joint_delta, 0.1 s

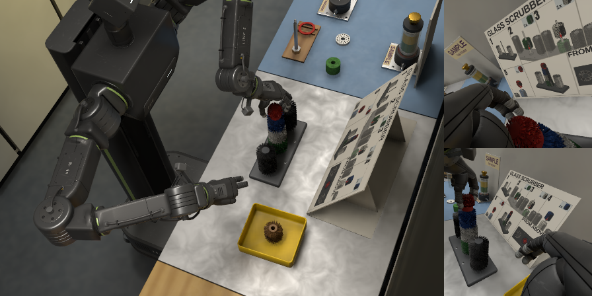R joints 112 79 -107 116 123 -53 4, 436 -224 231, -27 42 -86, 84 55 1, 74, tips 12 -4 105, 20 82 106, 5 83 106, -8 34 55, -18 33 50. L joints 136 7 -126 111 99 -76 132, 465 41 221, 0 0 -100, -73 -68 0, 49, tips 13 -8 105, 20 -70 106, 5 -70 106, -8 -34 56, -18 -33 50. Torso joints 741. Base. Camera 889 -799 1555, -32 43 -84, 90 42 -13

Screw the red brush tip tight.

R500500500500500500500501t500499500i500500500m500500500r500501499l500500500 L499496500496504495504499t500500500i500500500m500499500r500500500l500500499 B500500500
